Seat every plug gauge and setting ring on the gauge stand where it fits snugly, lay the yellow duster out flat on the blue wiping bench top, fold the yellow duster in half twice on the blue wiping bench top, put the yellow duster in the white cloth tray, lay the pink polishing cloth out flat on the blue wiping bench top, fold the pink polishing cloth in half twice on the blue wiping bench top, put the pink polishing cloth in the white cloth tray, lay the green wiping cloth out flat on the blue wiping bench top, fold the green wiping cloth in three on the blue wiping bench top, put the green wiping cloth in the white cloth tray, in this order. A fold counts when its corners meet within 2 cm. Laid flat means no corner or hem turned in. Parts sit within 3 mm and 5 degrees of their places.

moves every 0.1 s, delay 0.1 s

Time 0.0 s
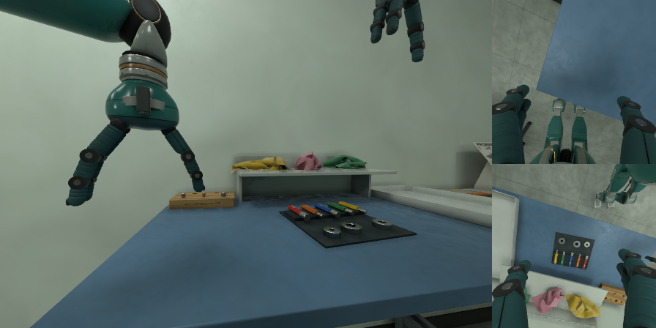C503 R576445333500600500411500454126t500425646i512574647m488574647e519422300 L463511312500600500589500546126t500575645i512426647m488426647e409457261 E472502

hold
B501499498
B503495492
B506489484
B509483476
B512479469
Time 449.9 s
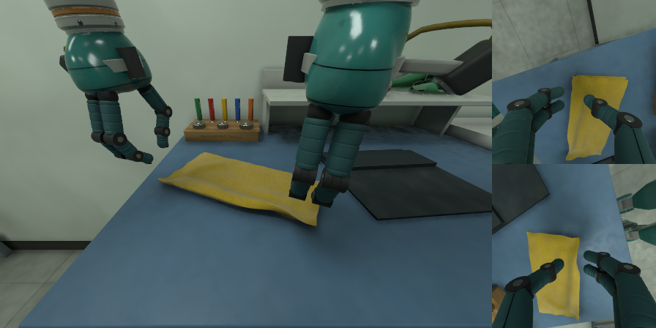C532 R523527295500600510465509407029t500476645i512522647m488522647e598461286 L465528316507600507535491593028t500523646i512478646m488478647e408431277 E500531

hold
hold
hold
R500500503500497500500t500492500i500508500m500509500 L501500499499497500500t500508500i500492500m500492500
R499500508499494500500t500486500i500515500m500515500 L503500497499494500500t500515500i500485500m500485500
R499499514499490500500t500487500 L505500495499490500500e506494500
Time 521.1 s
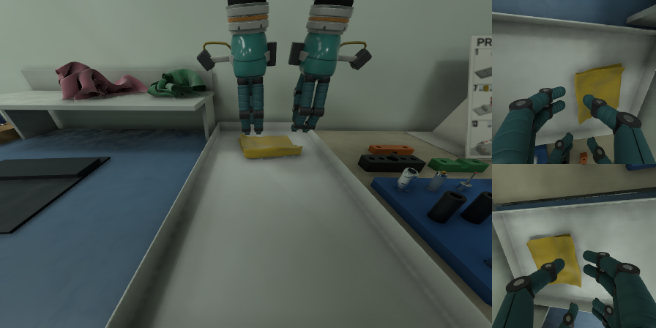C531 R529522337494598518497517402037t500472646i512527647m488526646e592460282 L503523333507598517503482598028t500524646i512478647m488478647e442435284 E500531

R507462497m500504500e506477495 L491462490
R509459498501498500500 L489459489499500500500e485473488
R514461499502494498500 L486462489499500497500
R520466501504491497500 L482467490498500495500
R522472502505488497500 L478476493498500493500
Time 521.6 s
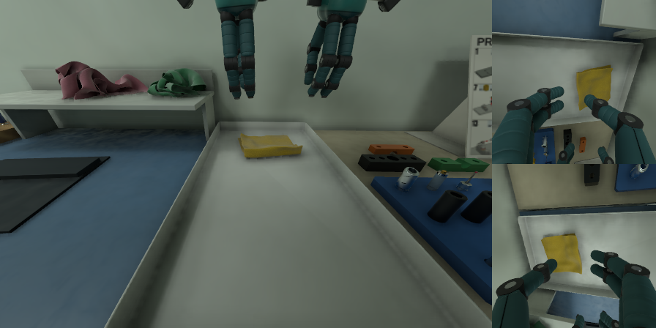C531 R535502336495598520503520402050t500466646i512533647m488533646e598449278 L497503328510598517503483598030t500524646i512477647m488477647e430423278 E500531

R522479502506485496500 L475485494498500492500
R521483504506484496500 L475489496498500492500
R520484504507485496500 L476489496498500492500
R521485504507485496500 L476491495498500492500
R522487503507485496500 L476491494499500492500
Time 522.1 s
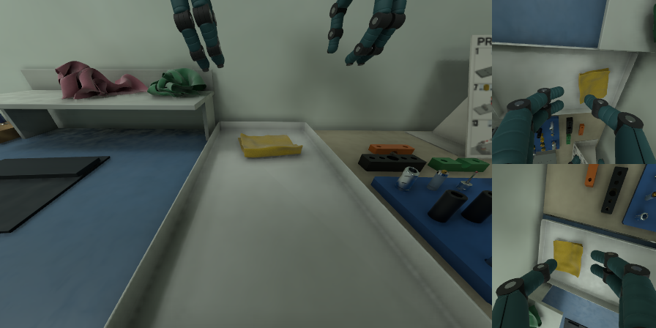C531 R545492338495596529528529408050t500466646i512533647m488533646e605446273 L486495325523596514501485599030t500524646i512477647m488477647e414422273 E500531

R522487502506485496500 L476491495499500491500
R521486501506484496500 L476491496498500491500
R521486502507484496500 L476491496498500492500
R521487504507485496500 L477492495498500492500
R522487504506485496500 L477491496498500492500e476506483
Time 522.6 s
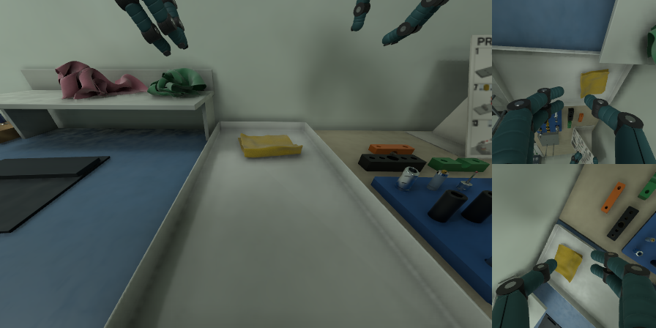C531 R557485339492592539555537425050t500466646i512533647m488533646e614445265 L473490322537592512498488599030t500524646i512477647m488477647e397426265 E500531

R522487503506485496500 L476491497498500492500
R522486503507485496500 L476491496499500491500
R521487503507485496500 L476491495498500491500
R521486504507485496500 L476490495498500492500
R521486504506485497500 L475489495498500492500
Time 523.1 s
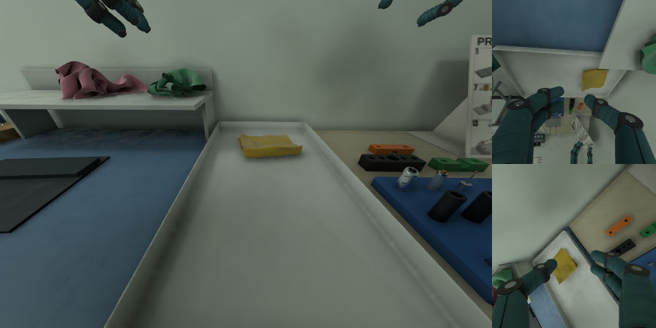C531 R569477342486587548578540451050t500466646i512533647m488533646e622444255 L460484320553584509496492600030t500524646i512477647m488477647e383431254 E500531

R522486502506485496500 L475490495499500492500
R522487501506485496500 L477492495499500492500
R516489501505489497500 L483494496499500494500
R511494501503493498500 L489497498499500496500
R505498501502496499500
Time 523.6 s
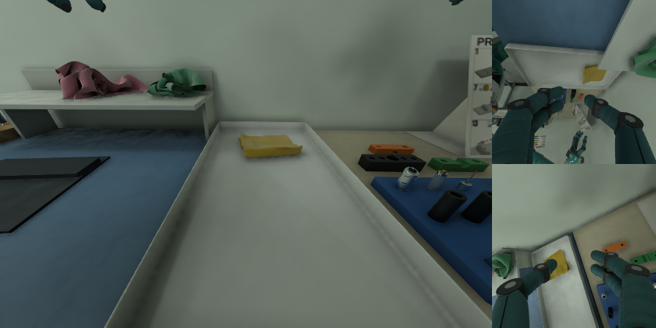C531 R579470343479583552589538475050t500466646i512533647m488533646e626444250 L449480317563577508495494600030t500524646i512477647m488477647e376435247 E500531

hold
hold
hold
hold
B500501500
R500500500 B500503500
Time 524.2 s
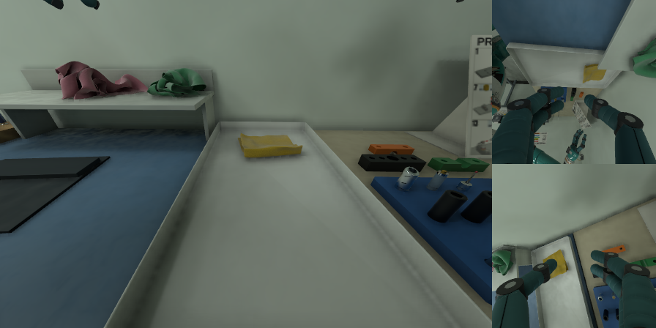C531 R580469343478582553590538478050t500466646i512533647m488533646e626444249 L448480317564576508495494600030t500524646i512477647m488477647e376435246 E500531

B500505500
B499506500
L499500500 B499508500
B500510499
B500512499
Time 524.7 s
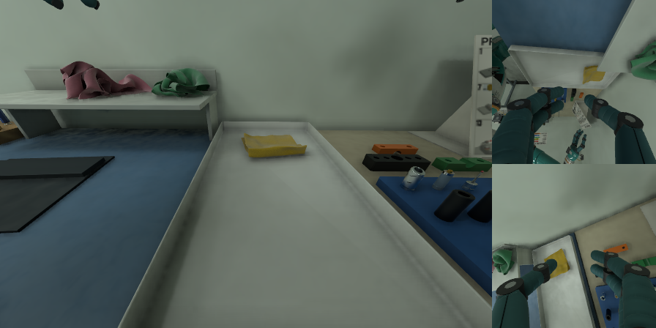C531 R581468343478582552590538478050t500466646i512533647m488533646e627443249 L449478317564576508495494600030t500524646i512477647m488477647e377434246 E500531

B499513500
B499515500
B499517499
B499519499
B499520499
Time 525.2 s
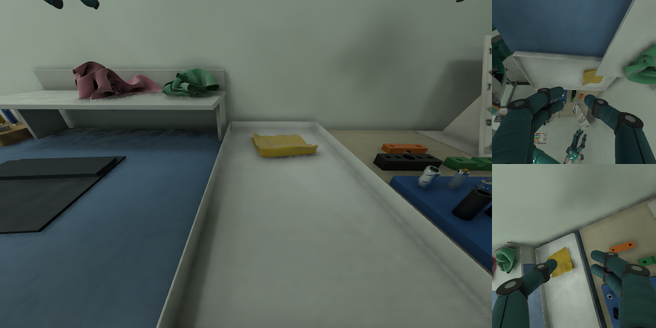C532 R581473341478582553590538477050t500466646i512533647m488533646e627448247 L449483316564576507496494600030t500524646i512477647m488477647e377439246 E500531

B499522499
B498523499
B498525500
B499526500
B499528499
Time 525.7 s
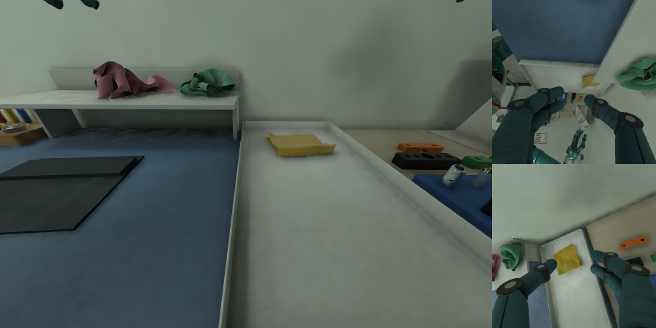C532 R577473344477582552590538480050t500466646i512533647m488533646e626448252 L446483316564576509493494600030t500524646i512477647m488477647e376438244 E500531

B498529498
B498530499
B498532499
B498533499
B498534499
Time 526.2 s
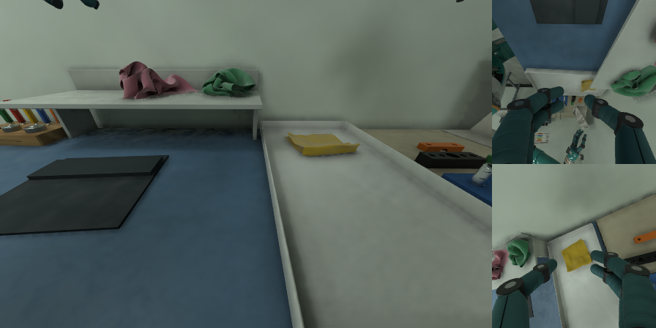C532 R576471343478582552590538478050t500466646i512533647m488533646e622445250 L444481317564576508495494600030t500524646i512477647m488477647e372436246 E500531

B498535499
B498536499
B498537498
B498537498
B498538499
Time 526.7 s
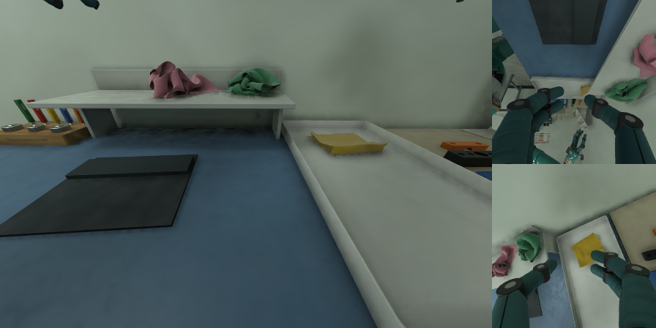C532 R575472346478582553590538477050t500466646i512533647m488533646e620447252 L442482321564576507496494600030t500524646i512477647m488477647e370437251 E500531

B498539499
B498539499
B498540499
B498541499
B498541498
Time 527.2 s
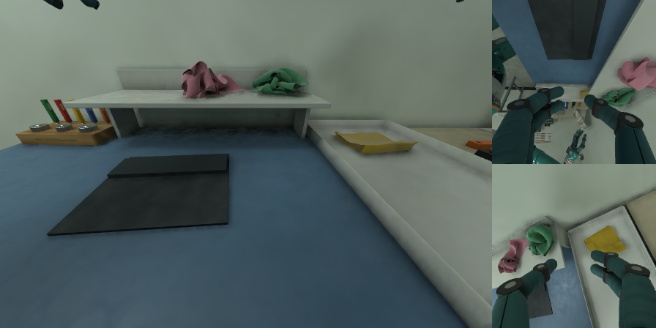C531 R577471343479582553590538477050t500466646i512533647m488533646e621446248 L444481318564576507496494600030t500524646i512477647m488477647e371437249 E500531

B497541498
B497541498
B498541499
B498541499
B498541499
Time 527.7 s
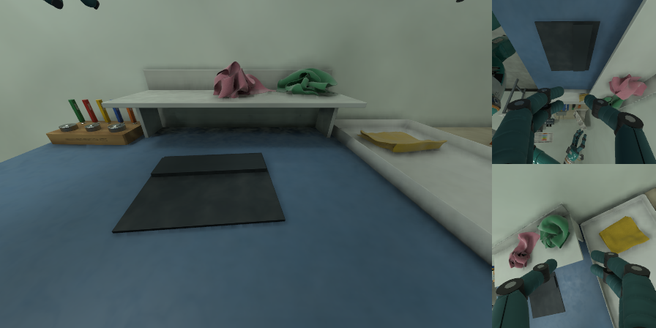C532 R578471340478582553590538478050t500466646i512533647m488533646e626446247 L445482315564576508495494600030t500524646i512477647m488477647e375437245 E500531

B498542498
B498542498
B497540499
B497540499
B498539499
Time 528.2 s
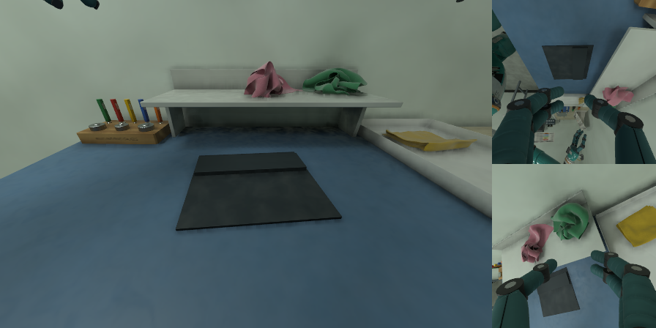C531 R579471341479582553589538476050t500466646i512533647m488533646e625446246 L446481317564576507497494600030t500524646i512477647m488477647e375437248 E500531

B498539498
B498538499
B498538499
B498537499
B498536498
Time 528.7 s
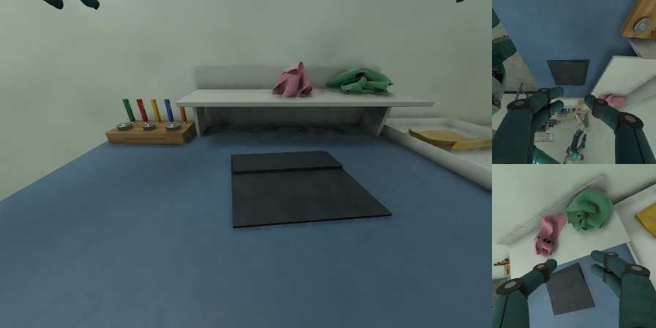C531 R578473342478582552590538478050t500466646i512533647m488533646e627448249 L446484315564576508495494600030t500524646i512477647m488477647e376439244 E500531

B498535498
B498535499
B498533499
B498532499
B498531499
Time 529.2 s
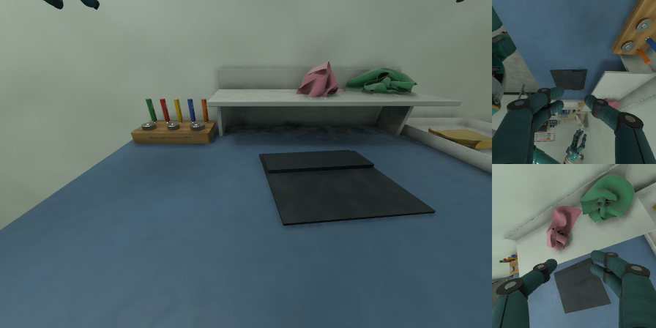C532 R577473343478582553590538478050t500466646i512533647m488533646e623448249 L445483317564576507495494600030t500524646i512477647m488477647e373439247 E500531

B498529499
B499528499
B499527499
B499525499
B498524499
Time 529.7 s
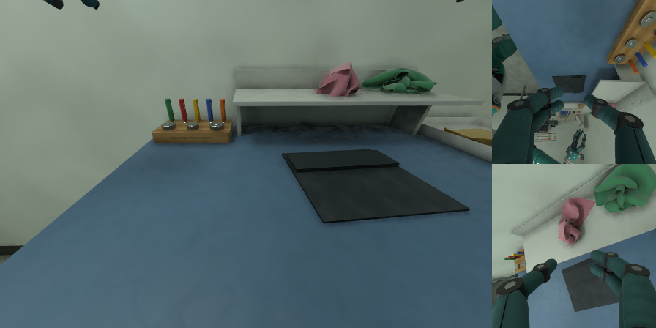C531 R580471343478582552590538479050t500466646i512533647m488533646e628445250 L448481317564576508494494600030t500524646i512477647m488477647e378436245 E500531

B498523499
B499521500
B499519500
B499517499
B499515499
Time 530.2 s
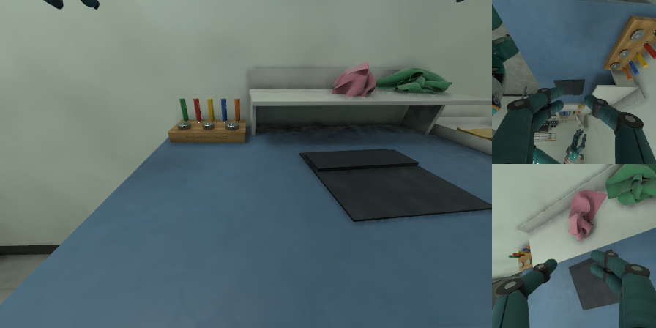C532 R578470343478582553590538478050t500466646i512533647m488533646e625445249 L446481318564576508495494600030t500524646i512477647m488477647e375436247 E500531

B499514500
B499512500
B500511499
B500509499
B500507500
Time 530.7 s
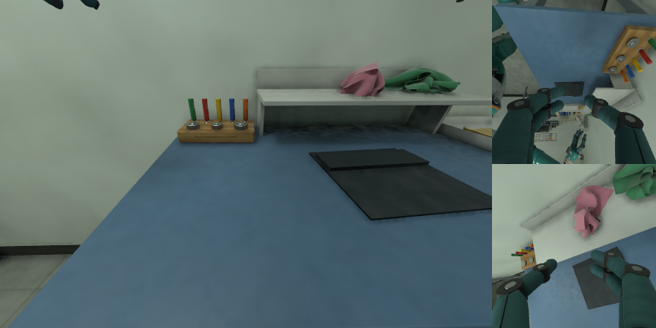C531 R578470345477582552590538479050t500466646i512533647m488533646e626445252 L447480317564576509494494600030t500524646i512477647m488477647e376436245 E500531

B500505500
hold
B499501500
hold
hold
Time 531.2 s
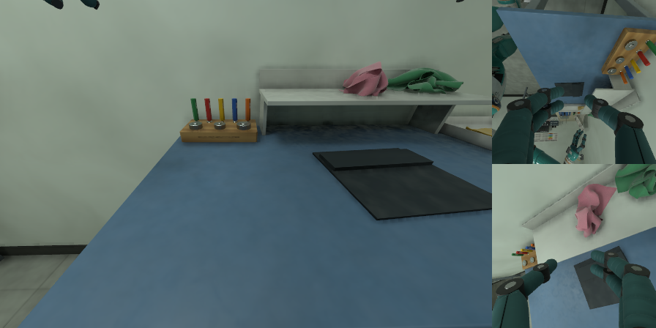C532 R582469347478582552590538478050t500466646i512533647m488533646e628444253 L450479320564576508495494600030t500524646i512477647m488477647e378435249 E500531

hold
hold
hold
hold
R501503503t500504500i500497500m500497500
R503506508t500503500i500498500m500498500
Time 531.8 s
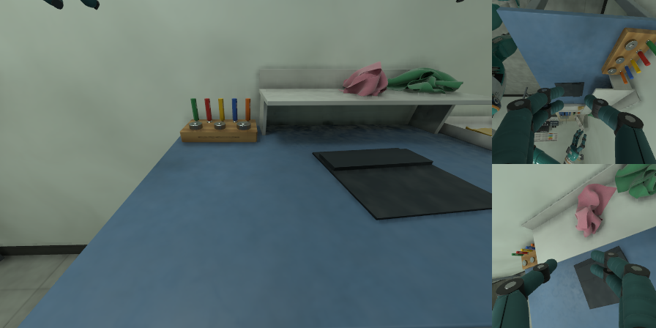C532 R584470348478582553590538478050t500466646i512533647m488533646e630445254 L452480322564576508495494600030t500524646i512477647m488477647e380436252 E500531

R506512515t500508498i500494499m500494499
R509516521t500503500i500498500m500499500
R511519525500499500500t500508498i500494499m500494499
R512519525t500498501i500500501m500500501
R512519525
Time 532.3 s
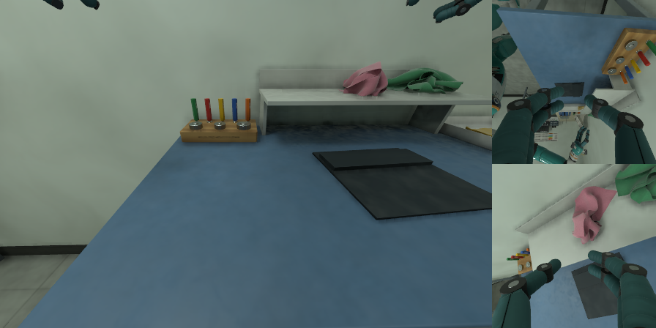C532 R588477357478582552590538478039t500473645i512528646m488528646e628448259 L452480322564576508495494600030t500524646i512477647m488477647e380436252 E500531

R513520525500500500500
R512520526500499500500i500501500m500501500
R510521525
R506523524
R502525522
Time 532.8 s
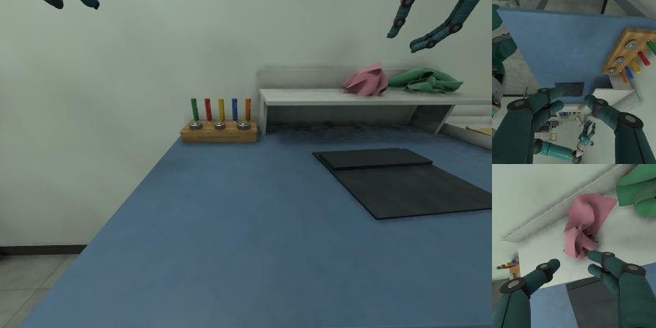C532 R595489371477583551590538480042t500470646i512529647m488529647e620456270 L452480322564576508495494600030t500524646i512477647m488477647e380436252 E500531

R496526519
R491524516
R492518511
R496512506
R499505503
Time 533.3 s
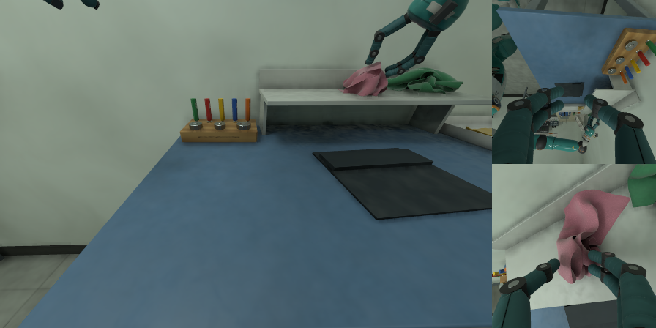C532 R592500380477583551590538480042t500470646i512529647m488529647e614461276 L452480322564576508495494600030t500524646i512477647m488477647e380436252 E500531

hold
hold
hold
Rt500504500i500495500m500496500
Rt500505500m500495500
Rt500505500i500494500m500495500
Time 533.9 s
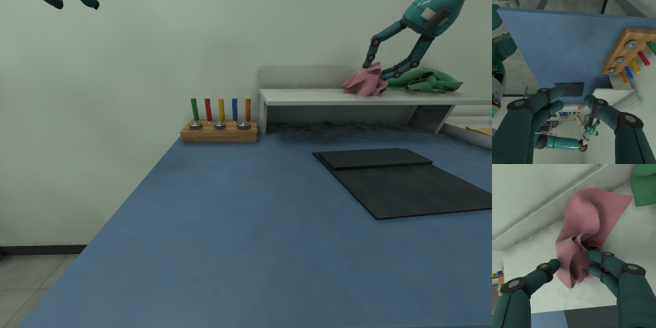C532 R592501380477582552590538479038t500472646i512527647m488527647e614461276 L452480322564576508495494600030t500524646i512477647m488477647e380436252 E500531

Rt500505500i500494500m500495500
Rt500505500i500494500m500495500
Rt500505500i500494500m500495500
Rt500505500i500494500m500495500
Rt500505500i500494500m500495500
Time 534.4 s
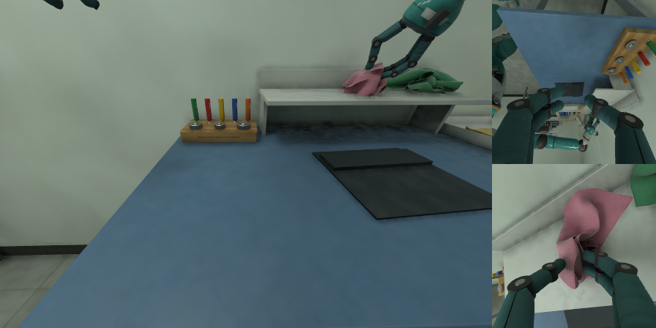C532 R592501380477582552590538479021t500480646i512518647m488519647e614461276 L452480322564576508495494600030t500524646i512477647m488477647e380436252 E500531

Rt500505500i500494500m500495500
Rt500505500i500494500m500495500
Rt500505500i500494500m500495500
Rt500505500i500494500m500495500
Rt500505500i500494500m500495500
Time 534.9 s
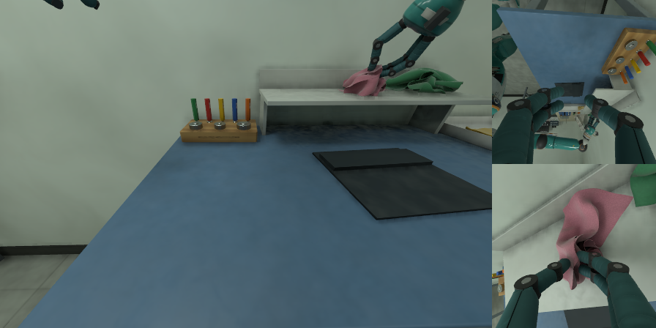C532 R592501380477582552590538479006t500488646i512509647m488512647e614461276 L452480322564576508495494600030t500524646i512477647m488477647e380436252 E500531

Rt500505500i500494500m500495500
Rt500506500i500494500m500494500
Rt500506499i500494499m500494499
Rt500503499m500493499
Rm500493499
Rm500492499
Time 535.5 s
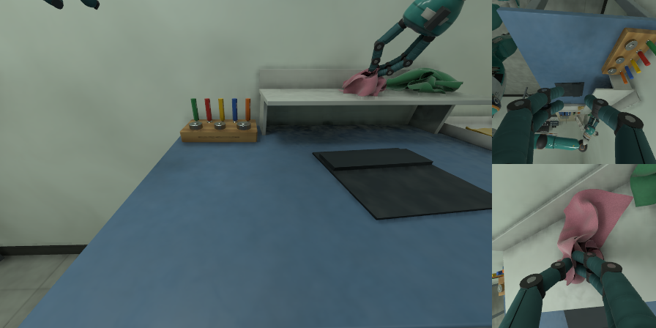C532 R592501380477582552590538479000t500489647i512505648m488507648e614461276 L452480322564576508495494600030t500524646i512477647m488477647e380436252 E500531

Rt500507497i500494498m500496498
Rt500513495i500491496m500493496
Rt500518492i500487494m500489494
Rt500518491i500486493m500488494
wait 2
Rt500516493
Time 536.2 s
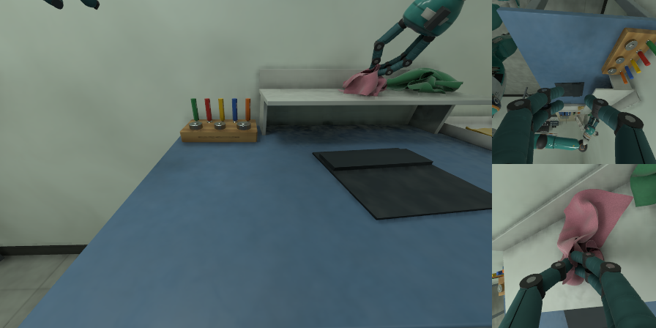C532 R592501380477582552590538479000t500491646i512503647m488506647e614461276 L452480322564576508495494600030t500524646i512477647m488477647e380436252 E500531

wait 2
R499496500
R498489499
R498479497
R497471496
R495465496
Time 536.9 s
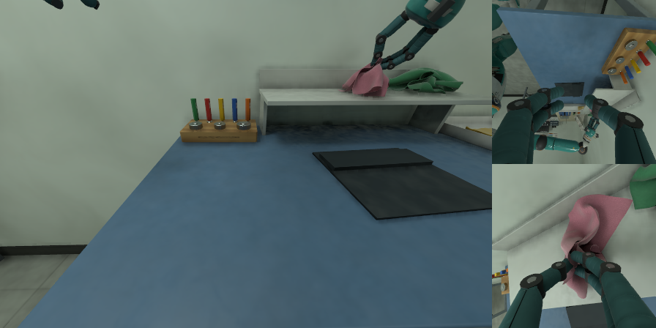C532 R591497380477582552590538479000t500491646i512503647m488506647e614459276 L452480322564576508495494600030t500524646i512477647m488477647e380436252 E500531

R494462495499501501500
R492461493499503502500
R488462490498504502500
R485463487497506503500
R482464487497508504500
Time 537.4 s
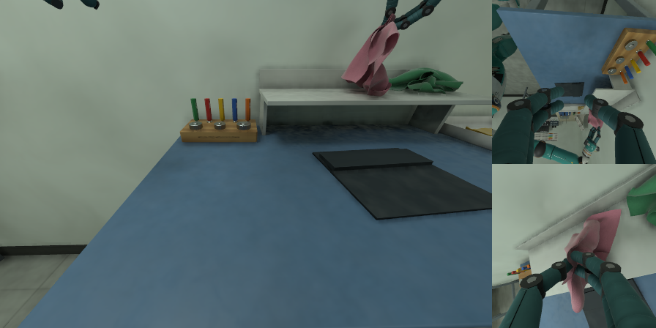C532 R586475376477583551588540475000t500491646i512503647m488506647e612448275 L452480322564576508495494600030t500524646i512477647m488477647e380436252 E500531

R481466487497509505500
R480467485496509506500
R480469483496509506500
R479470482496509506500
R478471482495510506500
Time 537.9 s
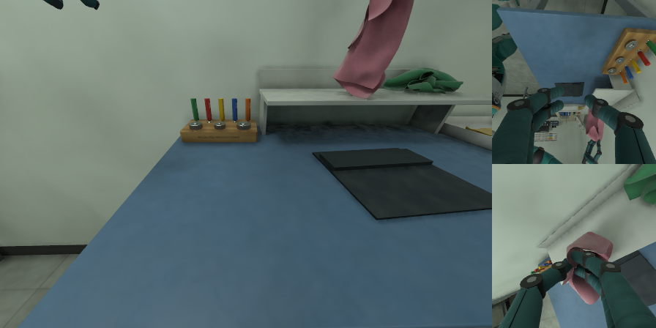C532 R577458368477584550579546459000t500491646i512503647m488506647e611441274 L452480322564576508495494600030t500524646i512477647m488477647e380436252 E500531

R476472482495510506500
R473477482495511506500e493483498
R470482481495512507500
R469487480495512507500
R468487480495512507500
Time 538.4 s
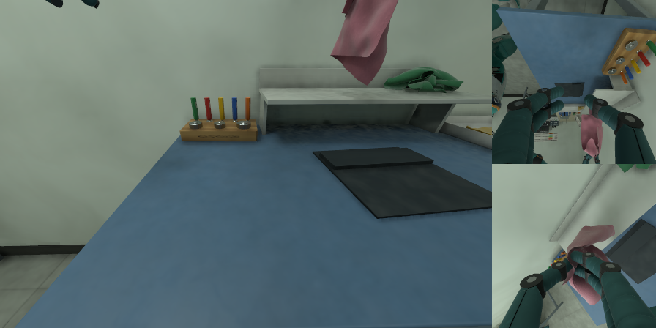C532 R559446352478585547561550438000t500491646i512503647m488506647e603432267 L449482317564576507496494600030t500524646i512477647m488477647e376438247 E500531

R467493479494512507500
R466495480495512508500
R465493480495512508500
R464491480494512507500
R464492481494512507500
